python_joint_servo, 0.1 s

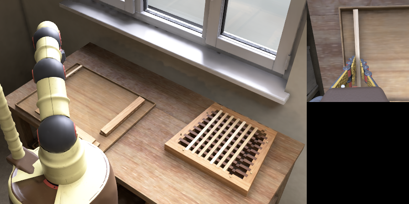R joints -49 64 18 43 0 55 50, 550 607 40, 0 0 -100, -1 -100 0, 13. Torso joints 259. Base. Camera -485 -761 1388, 59 43 -68, 58 -81 0
arm.servo_j([-0.862, 1.110, 0.309, 0.752, 0.000, 0.966, 0.869])
arm.gripper.move(0.013)
torso.move(0.259)
base.move(0.000, 0.000, 0.000)

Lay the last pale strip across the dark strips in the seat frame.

arm.servo_j([-0.860, 1.096, 0.309, 0.760, 0.001, 0.972, 0.867])
arm.gripper.move(0.009)
